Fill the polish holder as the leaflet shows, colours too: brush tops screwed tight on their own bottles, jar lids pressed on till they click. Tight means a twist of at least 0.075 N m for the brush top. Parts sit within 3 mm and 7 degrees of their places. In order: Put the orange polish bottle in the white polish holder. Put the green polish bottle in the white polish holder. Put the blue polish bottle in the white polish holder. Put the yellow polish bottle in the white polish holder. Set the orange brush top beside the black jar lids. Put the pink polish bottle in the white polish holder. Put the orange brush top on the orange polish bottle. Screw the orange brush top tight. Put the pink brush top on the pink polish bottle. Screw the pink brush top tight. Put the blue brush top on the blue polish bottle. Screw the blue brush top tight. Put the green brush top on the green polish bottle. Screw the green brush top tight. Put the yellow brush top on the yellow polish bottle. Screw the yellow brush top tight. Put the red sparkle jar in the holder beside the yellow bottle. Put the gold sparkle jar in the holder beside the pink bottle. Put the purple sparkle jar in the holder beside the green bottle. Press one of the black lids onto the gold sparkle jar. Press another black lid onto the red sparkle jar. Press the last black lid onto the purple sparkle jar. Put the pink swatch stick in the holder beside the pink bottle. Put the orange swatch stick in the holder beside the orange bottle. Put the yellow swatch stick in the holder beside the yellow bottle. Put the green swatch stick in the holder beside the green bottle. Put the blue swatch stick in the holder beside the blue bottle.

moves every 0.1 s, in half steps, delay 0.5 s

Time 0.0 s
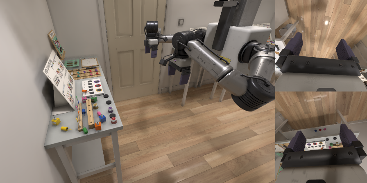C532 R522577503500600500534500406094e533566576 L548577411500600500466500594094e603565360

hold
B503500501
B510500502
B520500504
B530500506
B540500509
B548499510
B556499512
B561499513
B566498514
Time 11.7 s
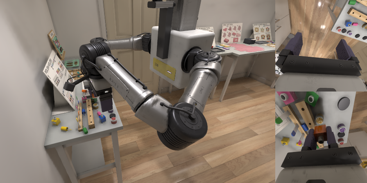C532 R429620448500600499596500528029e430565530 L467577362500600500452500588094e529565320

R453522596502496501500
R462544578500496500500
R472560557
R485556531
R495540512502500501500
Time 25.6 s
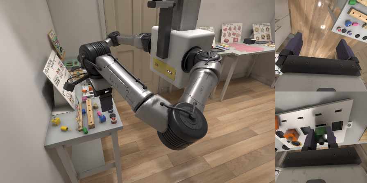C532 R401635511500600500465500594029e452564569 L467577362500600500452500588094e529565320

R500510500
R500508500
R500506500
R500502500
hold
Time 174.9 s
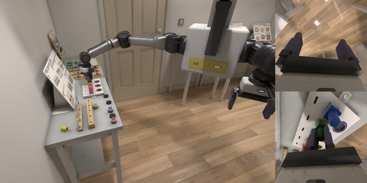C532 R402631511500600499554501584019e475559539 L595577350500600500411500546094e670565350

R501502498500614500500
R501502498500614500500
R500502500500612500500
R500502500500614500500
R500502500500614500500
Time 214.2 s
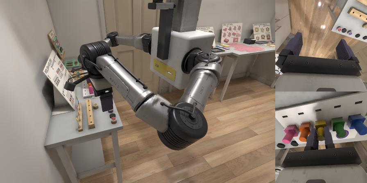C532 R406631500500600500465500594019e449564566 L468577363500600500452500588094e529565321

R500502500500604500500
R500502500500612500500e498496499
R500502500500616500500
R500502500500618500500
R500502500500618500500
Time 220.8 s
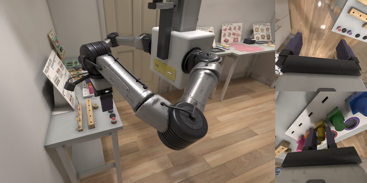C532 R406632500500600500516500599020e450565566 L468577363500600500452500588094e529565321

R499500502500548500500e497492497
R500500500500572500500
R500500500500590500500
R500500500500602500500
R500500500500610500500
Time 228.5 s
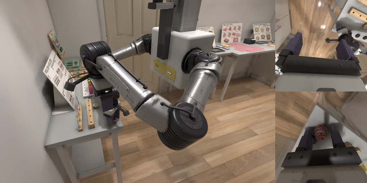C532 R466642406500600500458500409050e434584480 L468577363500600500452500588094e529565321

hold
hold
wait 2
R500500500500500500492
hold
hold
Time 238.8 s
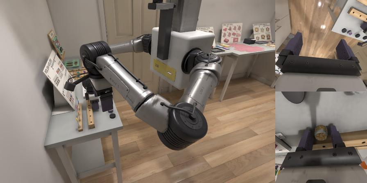C532 R432642438500600500534500406050e429576518 L468577363500600500452500588094e529565321

hold
hold
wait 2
R500500500500500500492
hold
hold
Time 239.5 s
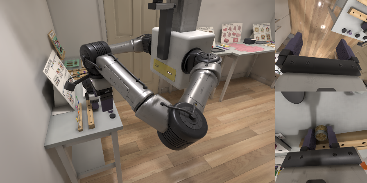C532 R432642438500600500534500406033e429576518 L468577363500600500452500588094e529565321

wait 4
R500488500
R497474503
R496460520
R494456542
R491466571e510470570
R489480592e519474590
R489492605e529480601
R488498606
R486500605
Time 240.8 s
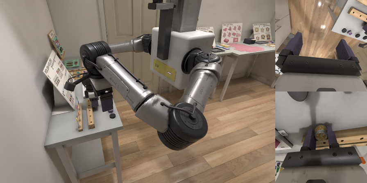C532 R431636441500600500534500406033e429573523 L468577362500600500452500588094e529565321

R488502604
R490504598
R492510586
R493514559
R496514533
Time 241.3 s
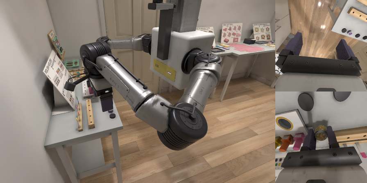C532 R428632469500600500534500406033e438568548 L468577363500600500452500588094e529565321

R497510513
hold
hold
hold
R500502497
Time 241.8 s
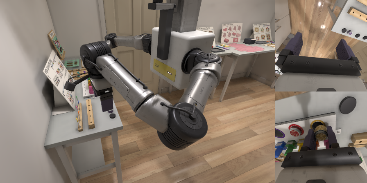C532 R426634487500600500534500406033e448566563 L468577363500600500452500588094e529565321

R498506499
R498510499
R500512500
R500512500
R500512500
R500512500
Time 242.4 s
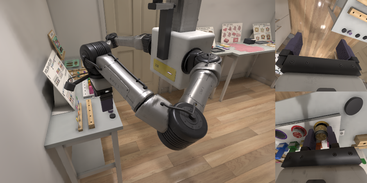C532 R426635488500600500534500406033e448567563 L468577363500600500452500588094e529565321

R500510500
R500510500
R500512500
hold
hold
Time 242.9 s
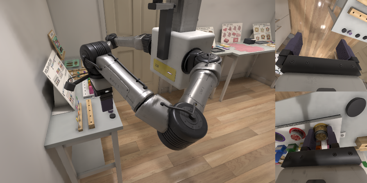C532 R426639488500600500534500406033e447568563 L468577363500600500452500588094e529565321

R500500500
hold
hold
hold
hold
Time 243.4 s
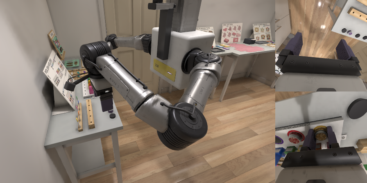C532 R426641488500600500534500406033e447568562 L468577363500600500452500588094e529565321

hold
R500500500500500500514
R500500500500500500508
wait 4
R500494500
R500484500
R504470493499496502500
R510458482500488500500
R520458462500478500509
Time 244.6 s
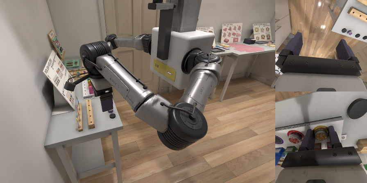C532 R426641488500600500534500406041e447568562 L468577363500600500452500588094e529565321

R533468437500464500500
R545482420500454500500
R549492411500448500500
R551496410500446500500e454508414
R549500408500448500500e457508408
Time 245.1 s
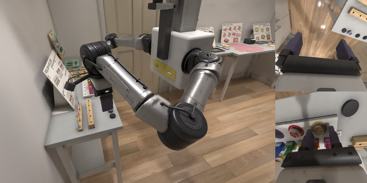C532 R429632482500600500545500410041e446567561 L468577363500600500452500588094e529565321

R549500408500448500500e462510401
R551500410500446500500e467508398
R551500410500446500500
R549502411500448500500
R546504419498452499500
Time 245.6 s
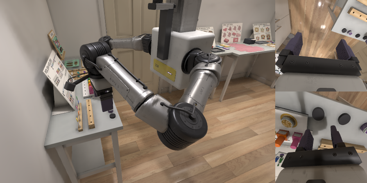C532 R440630461499600500578500437050e435569542 L468577363500600500452500588094e529565321

R540508429498458499500
R530510447500470500500
R518514468500482500500
R509512486500490500500
R503506497
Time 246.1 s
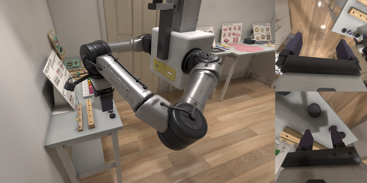C532 R453630438500600500598500480050e428572515 L468577362500600500452500588094e529565321

hold
R498500499
hold
R500504500
R500512500
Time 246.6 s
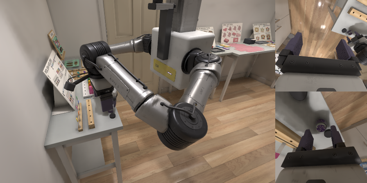C532 R457633430500600500600500496050e428574505 L468577363500600500452500588094e529565321

R500522500
R500534500e503512497
R500536500
R500528500
R500516500
R501508498
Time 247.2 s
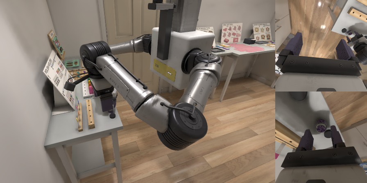C532 R457635430500600500600500496050e428575505 L468577363500600500452500588094e529565321

hold
R500500500
R499498502500500500476
hold
R500500500
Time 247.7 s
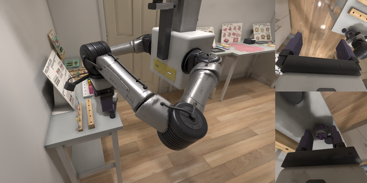C532 R457642430500600500600500496050e428578504 L468577363500600500452500588094e529565321

hold
hold
hold
hold
hold
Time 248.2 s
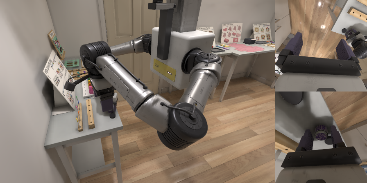C532 R457642430500600500600500496050e428578504 L468577363500600500452500588094e529565321

R500500500500500500492
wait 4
R500488500
R499474502
R493454512
R486444530
R473450555
R462466578
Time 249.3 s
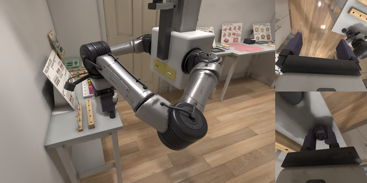C532 R457642430500600500600500496033e428577504 L468577363500600500452500588094e529565321

R457482591
R454494597e521478607
R453500596
R453500596
R453500596
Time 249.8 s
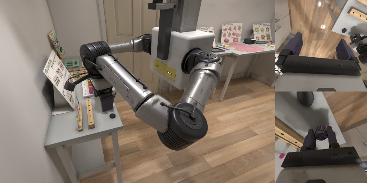C532 R452629440500600500600500496033e428570518 L468577362500600500452500588094e529565321

R454500594
R454500594
R454500594
R453500596
R453500596
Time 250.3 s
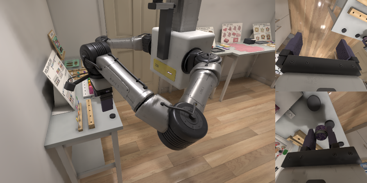C532 R440628466500600500600500496033e436566546 L468577363500600500452500588094e529565321

R454500594
R454500594
R456502595
R454506594
R459514585
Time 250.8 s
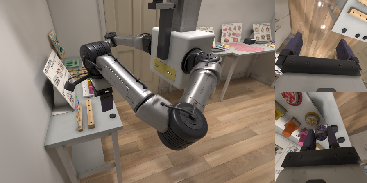C532 R429628488500600500600500496033e451563567 L468577363500600500452500588094e529565321

R465522572
R478528546
R489526522
R496516505
hold
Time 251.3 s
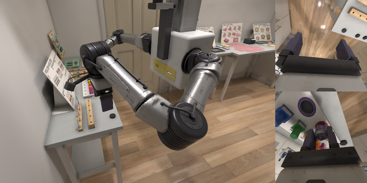C532 R418629513500600500600500496033e463561579 L468577363500600500452500588094e529565321

hold
hold
hold
hold
R500504500497500500500
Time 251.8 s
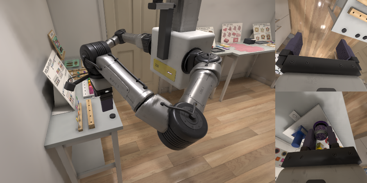C532 R414635522500600500600500496033e464561580 L468577362500600500452500588094e529565321

R500510500
R502512501497500500500
R501512498
R500512500
R500512500
R500510500
R500510500
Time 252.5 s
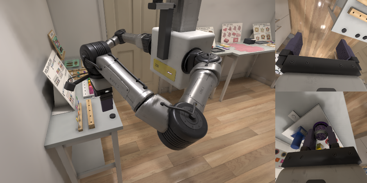C532 R414636522500600498600500496033e464562580 L468577363500600500452500588094e529565321

R500510500
R500508500
hold
R500500500
hold
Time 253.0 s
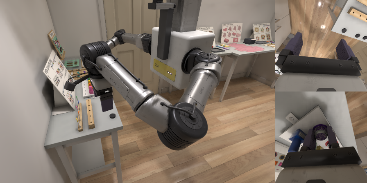C532 R414640522500600498600500496033e464562579 L468577363500600500452500588094e529565321

R500500500500500500514
R500500500500500500508
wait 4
R500498500
R500488500
R501474498
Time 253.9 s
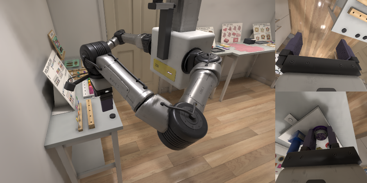C532 R414640522500600498600500496040e464562579 L468577363500600500452500588094e529565321

R506456487
R513440472500500500511
R526446446
R538462422
R544482405501500498500e457500465 Le498500499
R547494401e447500454
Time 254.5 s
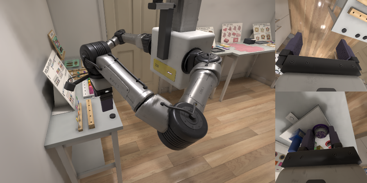C532 R414635521499600498600501496041e465561580 L468577363500600500452500588094e529565321

R545496400
R549500403
R547502401
R547500401
R548500400
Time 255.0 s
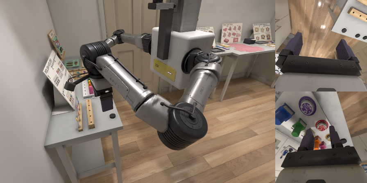C532 R422627503499600499600500496051e457561574 L468577363500600500452500588094e529565321

R547500401e445508406
R547500401e449506399
R547500401500500500500e454510395
R547500401e461512390
R547500401e467510388
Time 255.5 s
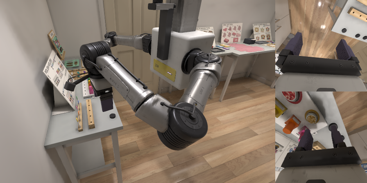C532 R436626475500600499600500496052e441564555 L468577363500600500452500588094e529565321

R547500401
R547500401
R547504401501500498500
R547510404
R541526415
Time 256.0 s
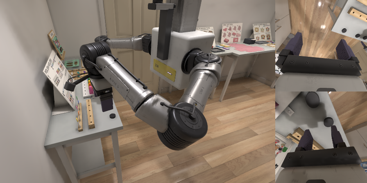C532 R448626448500600499600500496052e429566527 L468577363500600500452500588094e529565321

R532542433e511526421
R519546461
R508536484
R500520497
hold
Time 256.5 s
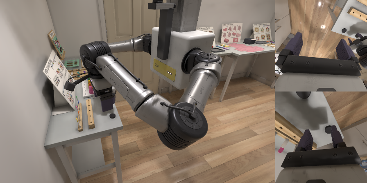C532 R459629423500600500600500496052e428572498 L468577362500600500452500588094e529565321

hold
hold
hold
R502508501
R502516501
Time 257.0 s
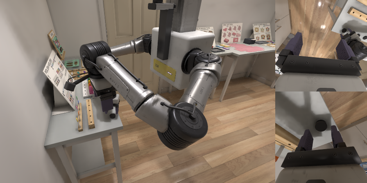C532 R462636418500600500600500496052e429576491 L468577363500600500452500588094e529565321

R500530500
R500536500
R500532500
R500522500
hold
R500504500
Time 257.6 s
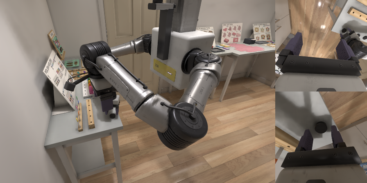C532 R462640418500600500600500496052e429578491 L468577363500600500452500588094e529565321

hold
R500500500500500500475
hold
hold
hold
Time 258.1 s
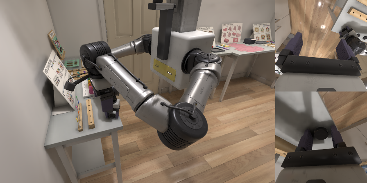C532 R462645418500600500600500496052e430581491 L468577363500600500452500588094e529565321

hold
hold
hold
hold
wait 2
R500486500
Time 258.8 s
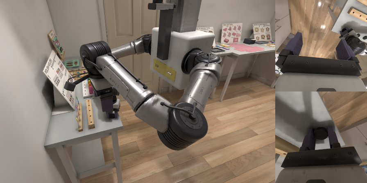C532 R462645418500600500600500496035e430581491 L468577363500600500452500588094e529565321

R497470503
R490450518
R480440538
R464450566e486458574
R453470589e490464600
R449486600
R448496602
R448500602
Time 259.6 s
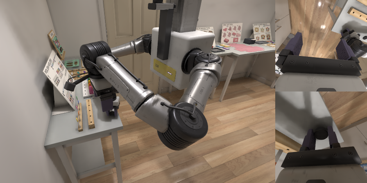C532 R460636422500600500600500496035e428575496 L468577362500600500452500588094e529565320

R445500602
R445500602
R446502601e538482606
R448502602e543478599
R446500601
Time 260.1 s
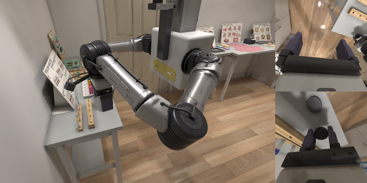C532 R447631447500600500600500496035e429569525 L468577362500600500452500588094e529565320

R450504596
R456508585
R467514559
R481516533
R491510514
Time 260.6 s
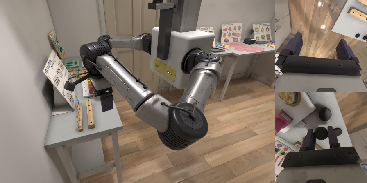C532 R435632471500600500600500496035e440565553 L468577362500600500452500588094e529565320

hold
R500500500
hold
hold
R500506500
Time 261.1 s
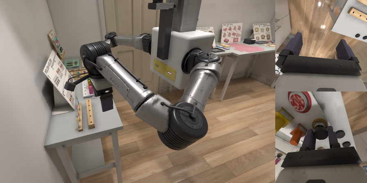C532 R426634488500600500600500496035e447564563 L468577362500600500452500588094e529565320

R502510501
R502512501
R500510500
R500512500
R500512500
R500512500
